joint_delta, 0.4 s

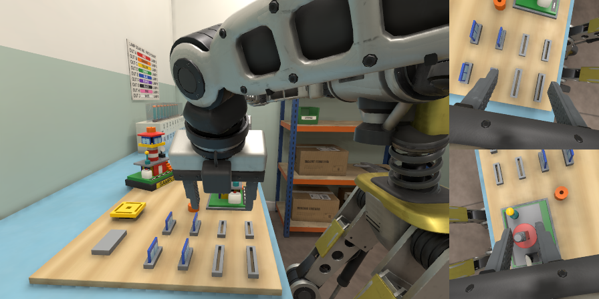R joints 80 39 -85 114 -88 63 -19, 381 -18 119, -1 50 -87, 100 3 0, 32. L joints 100 74 -107 116 -66 63 -55, 379 230 123, 1 -50 -87, -100 -3 0, 72. Torso joints 380. Base. Camera 349 543 274, 8 -97 -22, -100 -8 0

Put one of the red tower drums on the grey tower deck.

R463499479489462472487490 L501500500500500501501500 B500500500
